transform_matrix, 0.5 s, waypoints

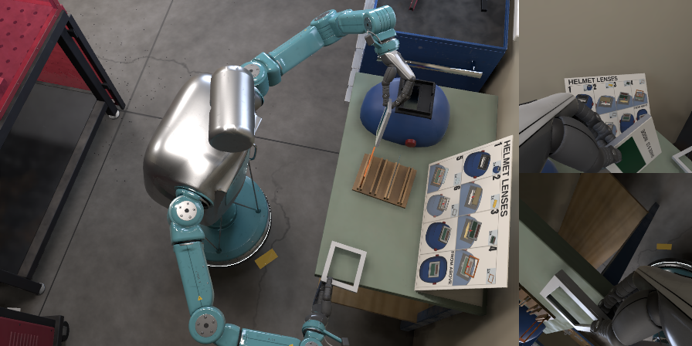R 559 -232 889, -15 97 21, -3 20 -98, 0, tips 16 39 123, 22 52 124, 5 51 125. L 547 239 1152, -1 -74 -67, -100 1 0, 2, tips 16 -37 125, 21 -55 125, 5 -53 124. Base. Camera 540 -511 2244, -21 35 -91, 92 39 -6
right matrix: 0.989 -0.032 -0.147 0.559 0.150 0.204 0.967 -0.232 -0.001 -0.978 0.207 0.889; gripper: 0.000; thumb: 0.016 0.039 0.123; index: 0.022 0.052 0.124; middle: 0.005 0.051 0.125
left matrix: -0.003 -1.000 -0.007 0.547 -0.668 0.007 -0.744 0.239 0.744 0.002 -0.668 1.152; gripper: 0.002; thumb: 0.016 -0.037 0.125; index: 0.021 -0.055 0.125; middle: 0.005 -0.053 0.124
base: 0.000 0.000 0.000

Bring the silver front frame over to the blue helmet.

right matrix: 0.989 -0.032 -0.147 0.559 0.150 0.205 0.967 -0.232 -0.001 -0.978 0.207 0.889; thumb: 0.020 0.075 0.103; index: 0.019 0.029 0.112; middle: 0.005 0.040 0.118
left matrix: -0.003 -1.000 -0.007 0.547 -0.667 0.007 -0.745 0.239 0.745 0.002 -0.667 1.152; gripper: 0.000; thumb: 0.020 -0.075 0.104; index: 0.019 -0.032 0.113; middle: 0.005 -0.037 0.114
base: -0.017 0.010 -0.056
